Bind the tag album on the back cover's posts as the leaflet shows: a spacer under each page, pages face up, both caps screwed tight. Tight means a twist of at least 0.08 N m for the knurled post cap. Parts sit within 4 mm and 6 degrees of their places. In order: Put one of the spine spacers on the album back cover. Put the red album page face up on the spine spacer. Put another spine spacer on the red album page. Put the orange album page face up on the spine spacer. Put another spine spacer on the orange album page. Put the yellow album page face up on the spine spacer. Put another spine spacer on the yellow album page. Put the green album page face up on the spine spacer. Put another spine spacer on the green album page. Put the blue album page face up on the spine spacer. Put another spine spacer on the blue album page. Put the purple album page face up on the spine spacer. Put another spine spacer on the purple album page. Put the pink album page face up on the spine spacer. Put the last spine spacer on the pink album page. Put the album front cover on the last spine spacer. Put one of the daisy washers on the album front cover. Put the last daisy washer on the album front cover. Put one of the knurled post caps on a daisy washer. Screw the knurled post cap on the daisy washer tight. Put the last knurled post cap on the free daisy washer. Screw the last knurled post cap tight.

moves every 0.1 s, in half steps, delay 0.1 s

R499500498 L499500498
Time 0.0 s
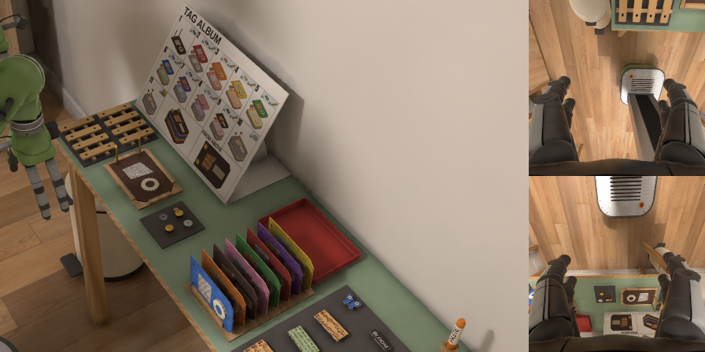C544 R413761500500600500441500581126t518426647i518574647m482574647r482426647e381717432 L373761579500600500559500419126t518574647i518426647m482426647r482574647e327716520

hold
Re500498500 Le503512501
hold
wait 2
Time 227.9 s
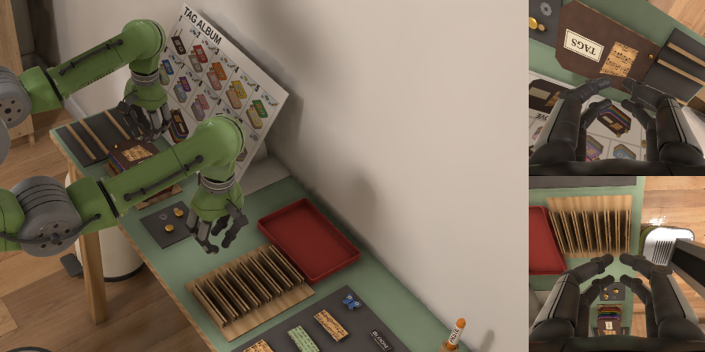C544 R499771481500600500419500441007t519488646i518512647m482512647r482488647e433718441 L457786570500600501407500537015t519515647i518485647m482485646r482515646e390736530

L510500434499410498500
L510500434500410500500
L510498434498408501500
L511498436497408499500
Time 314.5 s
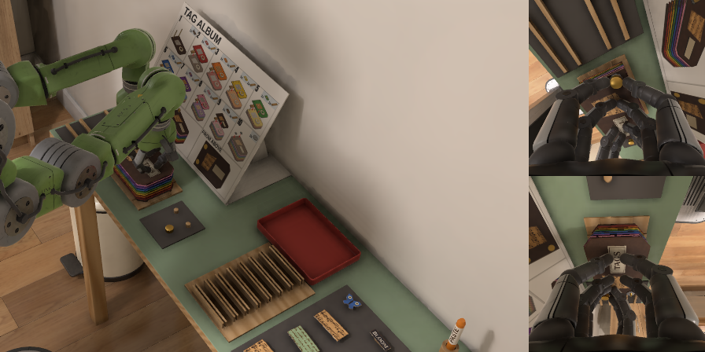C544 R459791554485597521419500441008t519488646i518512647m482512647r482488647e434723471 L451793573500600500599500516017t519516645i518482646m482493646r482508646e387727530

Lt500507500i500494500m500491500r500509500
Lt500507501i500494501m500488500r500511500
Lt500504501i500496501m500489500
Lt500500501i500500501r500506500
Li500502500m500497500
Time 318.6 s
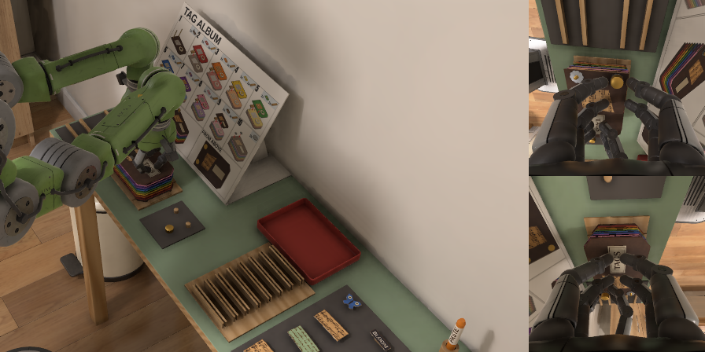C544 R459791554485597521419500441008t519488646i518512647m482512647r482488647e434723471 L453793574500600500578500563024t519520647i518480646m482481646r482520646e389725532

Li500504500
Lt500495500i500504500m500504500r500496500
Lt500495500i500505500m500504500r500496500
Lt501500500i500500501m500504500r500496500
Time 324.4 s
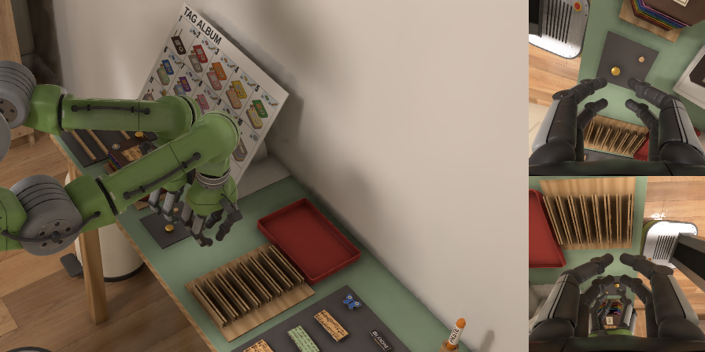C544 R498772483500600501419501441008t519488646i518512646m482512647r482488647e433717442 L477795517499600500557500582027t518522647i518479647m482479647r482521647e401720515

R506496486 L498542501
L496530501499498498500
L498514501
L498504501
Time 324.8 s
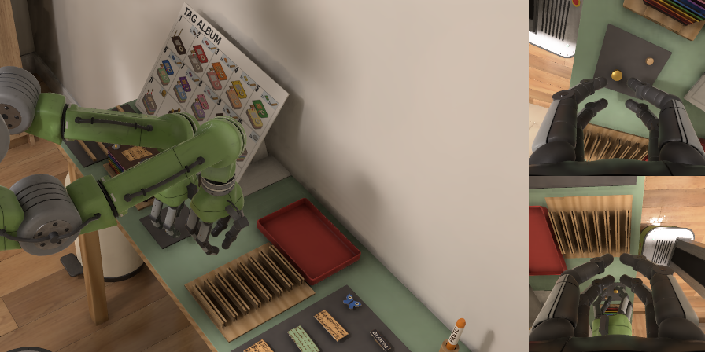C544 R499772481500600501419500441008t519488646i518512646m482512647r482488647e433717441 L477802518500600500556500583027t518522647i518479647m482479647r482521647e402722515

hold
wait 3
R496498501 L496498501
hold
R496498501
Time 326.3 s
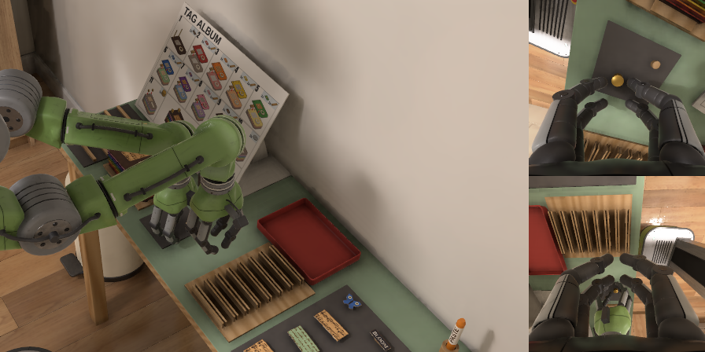C544 R499772481500600500419500441008t519488646i518512646m482512647r482488647e433717441 L477807518500600500556500583027t518522647i518479647m482479647r482521647e403724515

hold
L496502499
Lt500497500i500503500m500503500r500497500
Lt500495500i500505500m500505500r500495500
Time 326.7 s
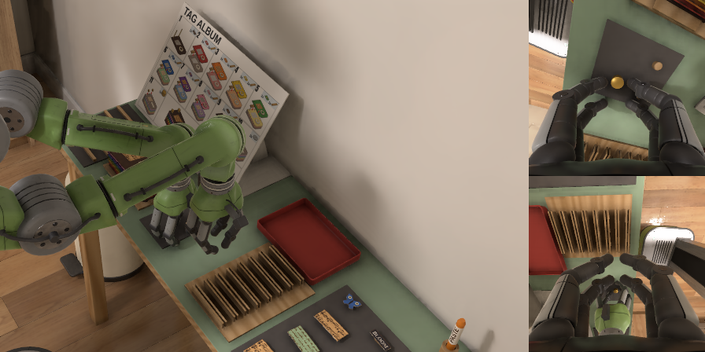C544 R499772481500600500419500441008t519488646i518512646m482512647r482488647e433716441 L477808517500600500556500583025t518520647i518480647m482480647r482520647e403724515

Lt500495500m500505500
Lt500495500i500505500m500505500r500495500
Lt500495500i500505500m500505500r500495500
Lt500495500i500505500m500505500r500495500
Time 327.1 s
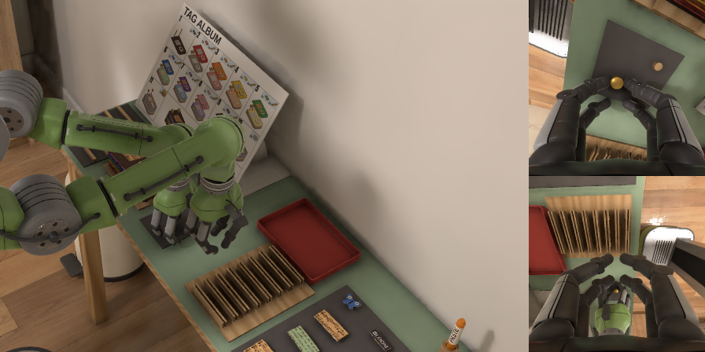C544 R499772481500600500419500441008t519488646i518512646m482512647r482488647e433716441 L477808518500600500556500583016t518515647i518483647m482485647r482515647e403724515

Lt500500499i500501500m500505500r500495500
L498500501t500501499i500500499m500505500r500495500
Lm500505500r500495500
Lm500505500r500495500
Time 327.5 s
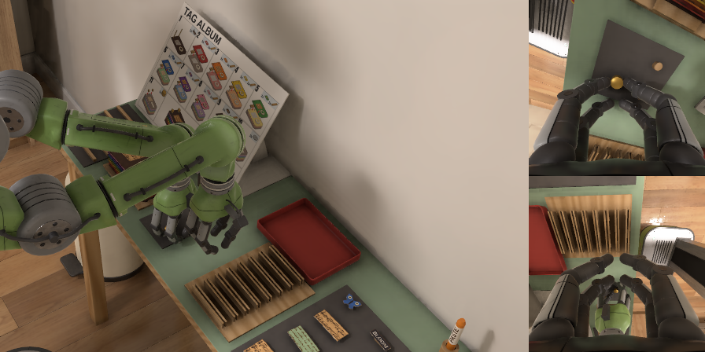C544 R499772481500600500419500441008t519488646i518512646m482512647r482488647e433717441 L477808518500600500556500583017t518516646i518483647m482490647r482510647e403724515

Lm500505500r500495500
Lt500498500i500503500m500503499r500497499
Lt500494498i500509497m500507496r500493496
Lt500492497i500511496m500510495r500491495
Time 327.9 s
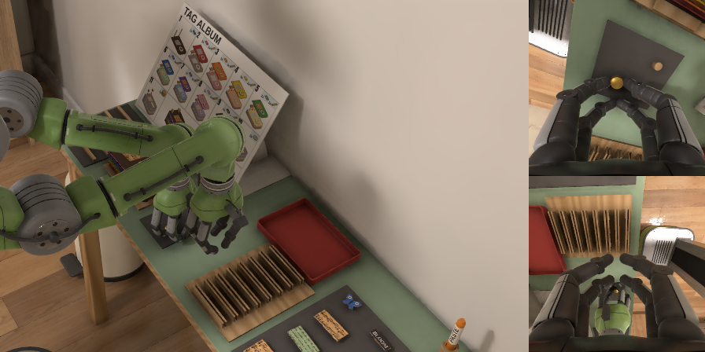C544 R499772481500600500419500441008t519488646i518512646m482512647r482488647e433717441 L477808518500600500556500583015t518515646i518484646m482493646r482506646e403724515

hold
Lr500491496
hold
hold
L498492501
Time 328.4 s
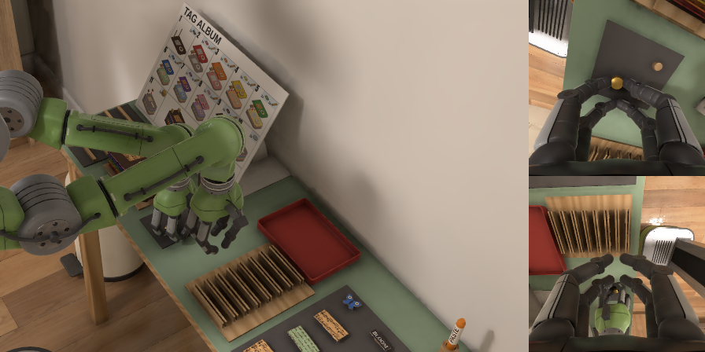C544 R499772481500600500419500441008t519488646i518512646m482512647r482488647e433716441 L477808518500600500556500583013t518514646i518485646m482494646r482506646e403724515

L498482501
L498474501500498500500
L498464501500494500500
L497444499500490500500
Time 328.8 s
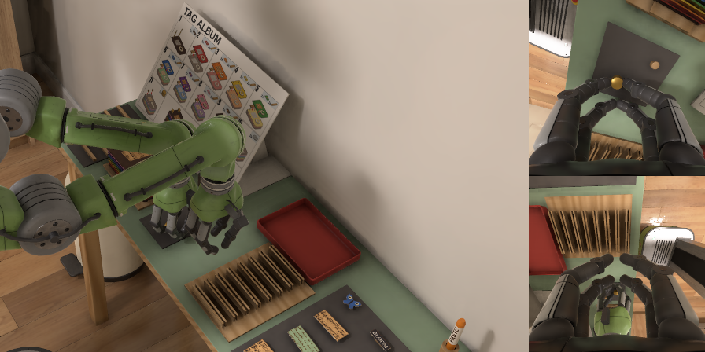C544 R499772481500600500419500441008t519488646i518512646m482512647r482488647e433716441 L477804518500600500555500584013t518514646i518485646m482494646r482506646e401723515

L496428501500486500500
L487426519500480500500
L473436540501472502500
L459462561499460503500
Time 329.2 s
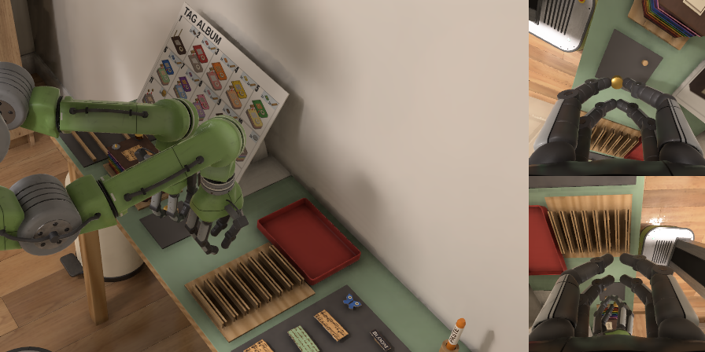C544 R499772481500600501419500441008t519488646i518512646m482512647r482488647e433716441 L474788522500600501540499591013t518514646i518485646m482494646r482506646e397719516

L451486578498448501500
L444498587501446502500
L440500590501446502500
L440500590501446502500
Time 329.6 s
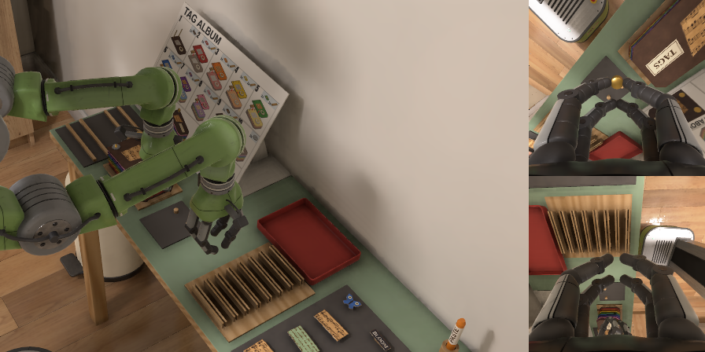C544 R499772482500600500419500441008t519488646i518512646m482512647r482488647e433716441 L464786537500600500507500600013t518514646i518485646m482494646r482506646e388718520

L440500590503446501500
L440498590502448499500
L442498588500450500500
L448498580501452502500
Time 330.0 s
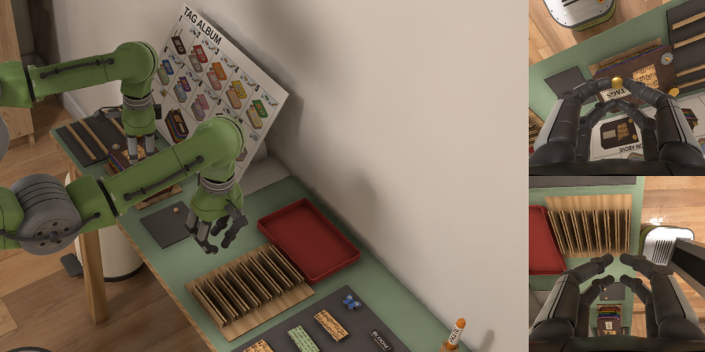C544 R499772481500600501419500441008t519488646i518512646m482512647r482488647e433717441 L451786557501600500467501594013t518514646i518485646m482494646r482506646e381718524

L457500568503458501500
L471502547503472501500
L483506524503484501500
L489514512
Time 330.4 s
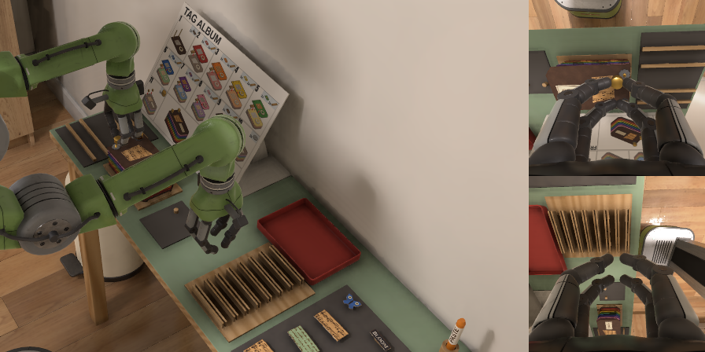C544 R498772482500600500419500441008t519488646i518512646m482512647r482488647e433717441 L443787571500600500442500581013t518514646i518485646m482494646r482506646e380718526

L494518506500498500500
L496512501
hold
hold
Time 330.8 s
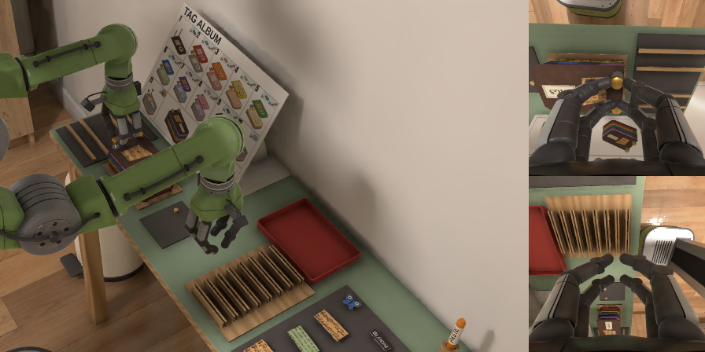C544 R498772482500600500419500441008t519488646i518512646m482512647r482488647e433717441 L442790572500600500441500581013t518514646i518485646m482494646r482506646e380719527

hold
hold
hold
L499500498
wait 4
L497500499
L497502499
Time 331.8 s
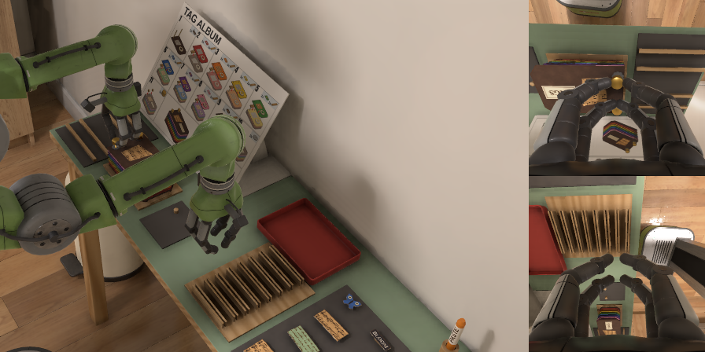C544 R498772482500600500419500441008t519488646i518512646m482512647r482488647e433716441 L442790571500600500441500581013t518514646i518485646m482494646r482506646e380719526

L497502499
L498502501
hold
L499500498
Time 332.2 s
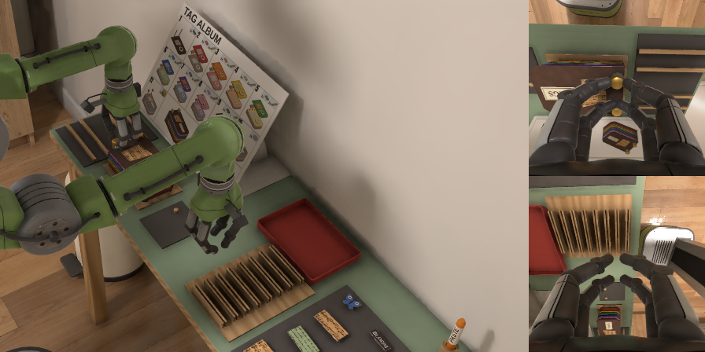C544 R498772482500600500419500441008t519488646i518512646m482512647r482488647e433717441 L442791572500600500441500581013t518514646i518485646m482494646r482506646e380719527

hold
hold
L497500499
L497502499
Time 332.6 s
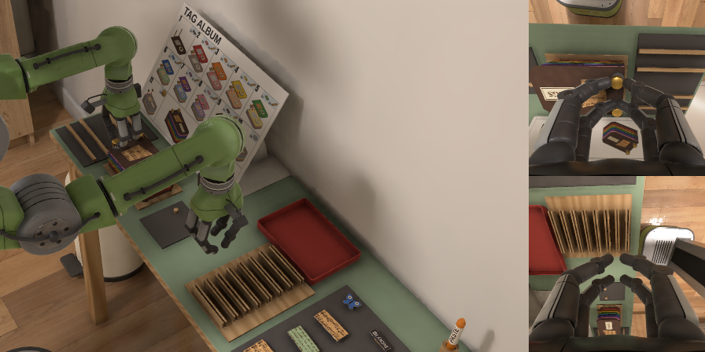C544 R498772482500600500419500441008t519488646i518512646m482512647r482488647e433716441 L442791571500600500441500581013t518514646i518485646m482494646r482506646e380719527

L498504501
hold
L499500498
hold
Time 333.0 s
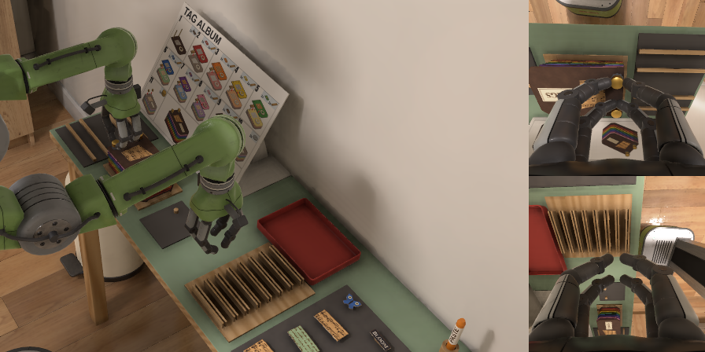C544 R498772482500600500419500441008t519488646i518512646m482512647r482488647e433717441 L442792571500600500441500581013t518515646i518485646m482494646r482506646e380720527

hold
L501496496500522500500t500492497i500511496m500511495r500489495
L502494493500550500500t500487495i500518493m500517491r500483491
L503494489500576500500m500518491r500482491
L501496485500592500500t500487495i500519492
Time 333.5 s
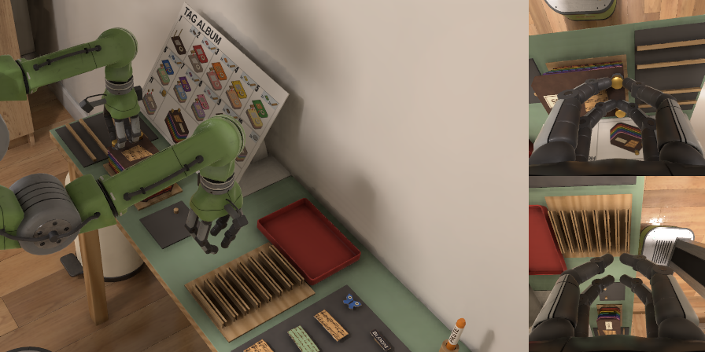C544 R499772482500600500419500441008t519488646i518512646m482512647r482488647e433717441 L442791571500600500464500593012t518514646i518485646m482495646r482505645e380721526

L498498482500600500500m500518491
L496498482500602500500
L493498483500602500500
L491496486500602500500
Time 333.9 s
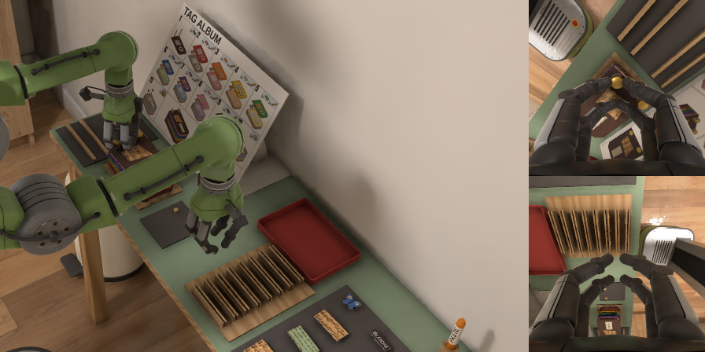C544 R498772482500600500419500441008t519488646i518512646m482512647r482488647e433716441 L442791567500600500547500588012t519514646i518486646m482495646r482505646e378723524

L488496487500602500500
L486496490500598500500
L487498493500582500500
L491498497500562500500t500490495i500514494m500513493r500487493
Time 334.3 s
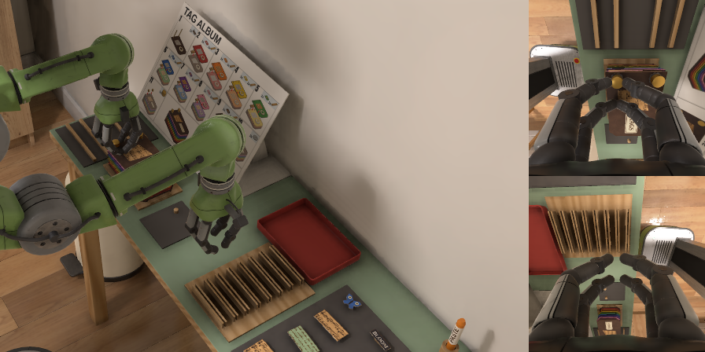C544 R499772482500600500419500441008t519488646i518512646m482512647r482488647e433716441 L440791565500600500591500542012t519514646i518486646m482495646r482505646e375726522

L495498497500534500500t500497499i500505498m500505498r500495498
L497498497t500501500i500499500m500499500r500501500
L499498498t500501500i500499500m500499500r500501500
Lt500502500i500499500m500498500r500502500
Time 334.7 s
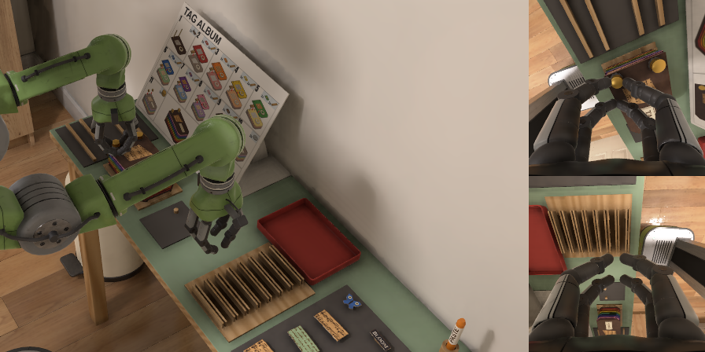C544 R498772482500600500419500441008t519488646i518512646m482512647r482488647e433716441 L439791564500600500598500522016t519516646i518483647m482493646r482507646e374726522

Lt500502500i500498500m500498500r500502500
Lt500506500i500495500m500493500r500507500
Lt500504500i500494500m500489500r500511500
Lt500502500i500496500m500490500
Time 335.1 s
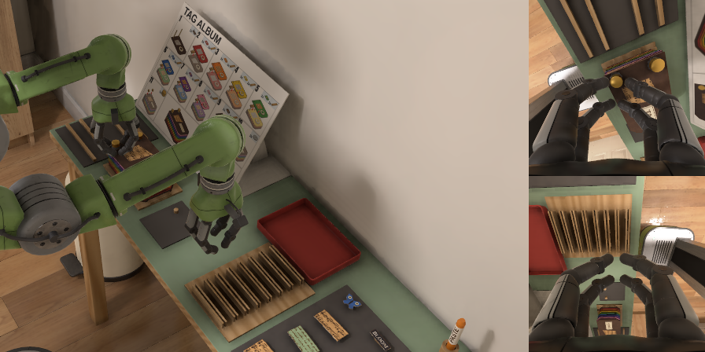C544 R498772482500600500419500441008t519488646i518512646m482512647r482488647e433717441 L439791564500600500598500522026t519521647i518478647m482485646r482515646e375726522

Li500500499r500507501
Li500502500m500496501
hold
L497498499500496500500r500501500
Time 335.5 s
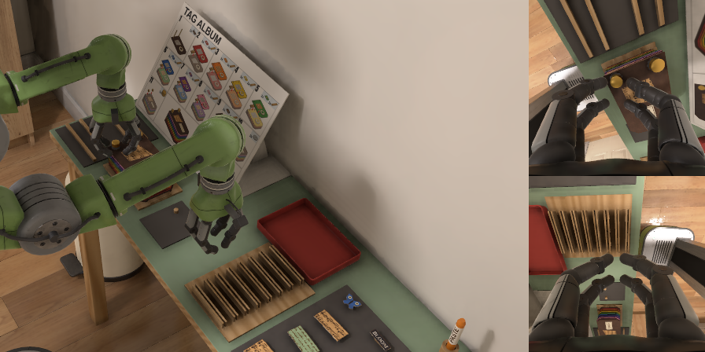C544 R498772482500600500419500441008t519488646i518512646m482512647r482488647e433717441 L439791564500600500597500522025t519520647i518479647m482480647r482519647e375726522

L503500501500474500500
L505500503500448500500
L508500506500422500500
L511498509500400500500
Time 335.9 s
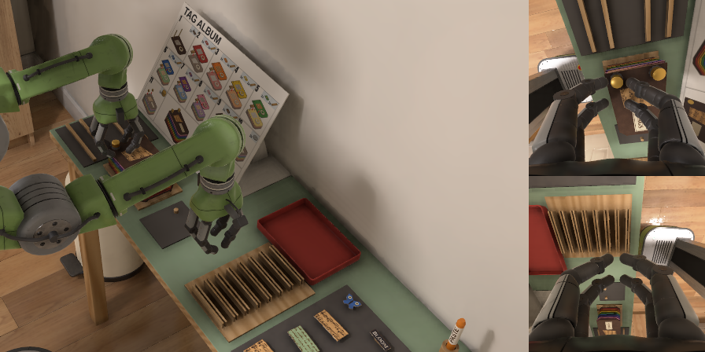C544 R498772482500600500419500441008t519488646i518512646m482512647r482488647e433717441 L441791565500600500577500564024t519520647i518480647m482480647r482520647e376725523

L510498512500392500500
L506498513500390500500
L503498516502390499500
L501498516502390499500
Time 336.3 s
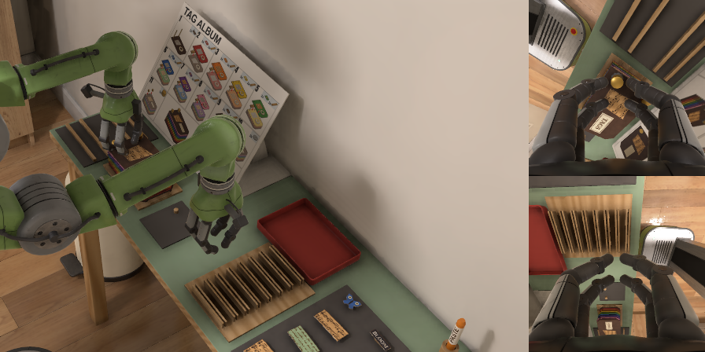C544 R499772482500600500419500441008t519488646i518512646m482512647r482488647e433717441 L443791568500600500514500599024t519520647i518480647m482480647r482520647e379722525

L497498516500390500500
L494498514499390498500
L489498512500390500500
L487500511500390500500
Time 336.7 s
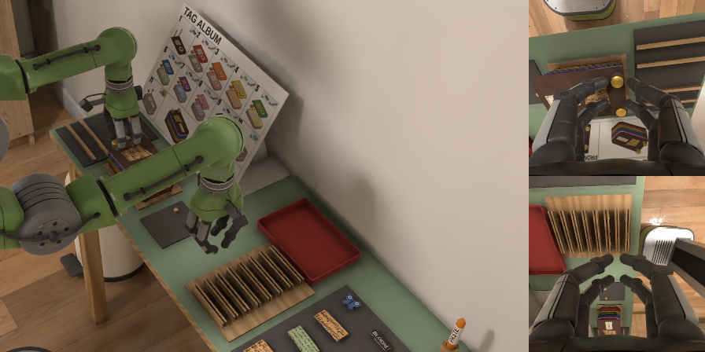C544 R498772482500600500419500441008t519488646i518512646m482512647r482488647e433717441 L441791572500600500428500570024t519520647i518480647m482480647r482520647e379719527

L486500509502390499500
L483498505500390500500
L482498502500390500500
L481498500500390500500
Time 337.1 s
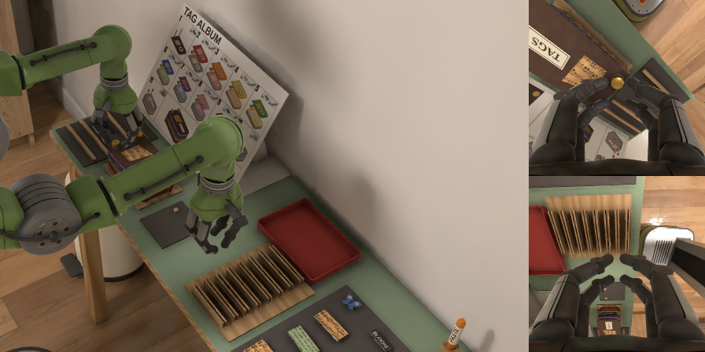C544 R498772482500600500419500441008t519488646i518512646m482512647r482488647e433717441 L438791573500600500400500503024t519520647i518480647m482480647r482520647e378716526

L482500495500392500500e487502493
L485500492500390500500e486508490
Re503500501 L486498490500390500500e486512490
L488498487500390500500e488504489
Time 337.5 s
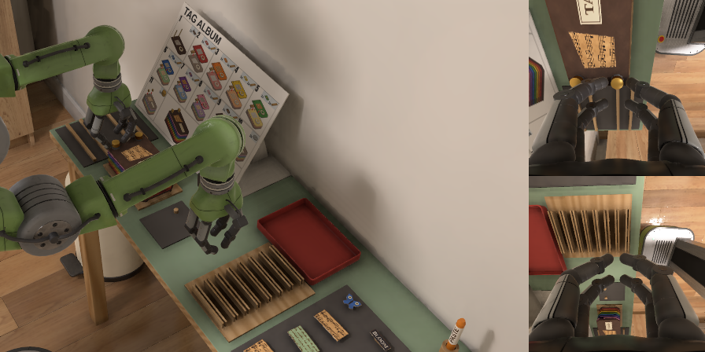C544 R498772482500600500419500441008t519488646i518512646m482512647r482488647e433717441 L435791571500600500438500421024t519520647i518480647m482480647r482520647e375717524

Re500496500 L489500485500390500500e488506489
L495498483500390500500e491502490
Re500496500 L498500482500390500500e493506492
L500500481500390500500e496502493
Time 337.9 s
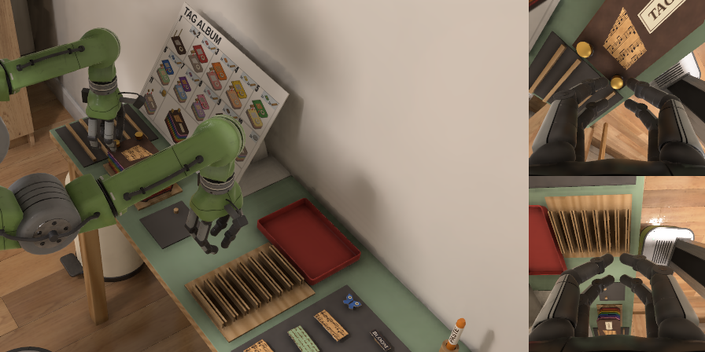C544 R499772482500600500419500441008t519488646i518512646m482512647r482488647e433716441 L434791568500600500507500400024t519520647i518480647m482480647r482520647e373718522

L503500482500390500500e496502495
L508498485500390500500e501498497
L510498486500390500500e504496501
Re501506502 L512498490500394500500
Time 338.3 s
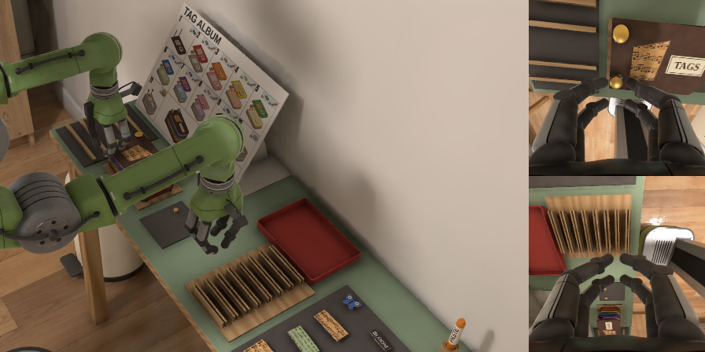C544 R498772482500600500419500441008t519488646i518512646m482512647r482488647e433715441 L436791565500600500585500447024t519520647i518480647m482480647r482520647e373718521

L510500493499410498500
Re503500501 L508498498501434497500t500497500i500503500m500504500r500497500e504504501
L504498499500464500500t500495500i500505500m500506500r500495500e503506501
L499498498500488500500t500495500i500505500r500495500
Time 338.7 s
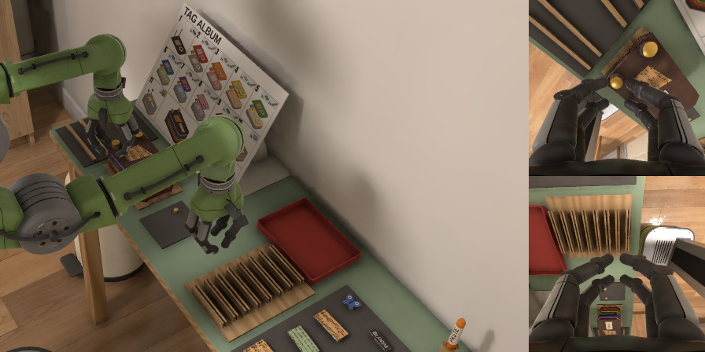C544 R499772482500600500419500441008t519488646i518512646m482512647r482488647e433716441 L438791564500600500599500485020t519518647i518482647m482483647r482518647e374718522

Lt500495500i500505500m500506500r500495500
Lt500495500i500500499m500506500r500495500
Lt499500500i500499500m500506500r500495500
Lt500501500m500506500r500495500
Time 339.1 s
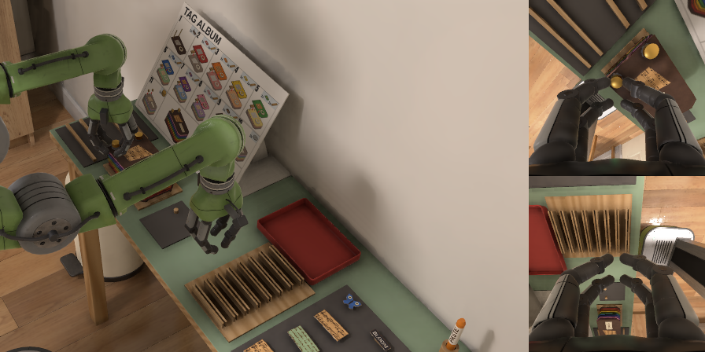C544 R498772482500600500419500441008t519488646i518512646m482512647r482488647e433716441 L438791564500600500599500486016t519514647i518482647m482489647r482512647e374718522

Lm500506499r500495500
Lr500495500
Lr500495500
Lt500493498i500508498m500507497r500493497
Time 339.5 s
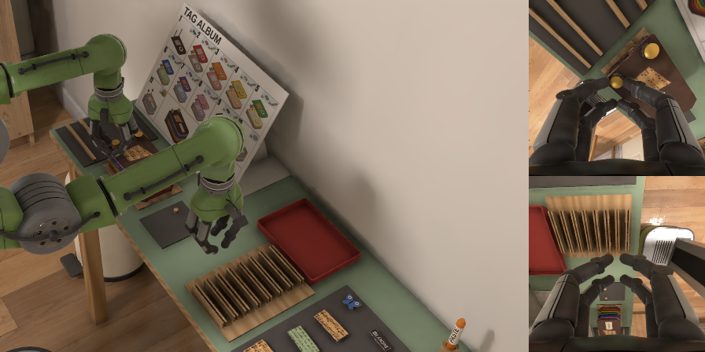C544 R498772482500600500419500441008t519488646i518512646m482512647r482488647e433716441 L438791564500600500599500486014t519514647i518484647m482494647r482507647e374718522

Lt500488495i500516494m500514493r500487493
Lt500484493i500521491m500521489r500481489
L498500501500504500500
L496498501500526500500
L490498501500552500500
L487498504500580500500
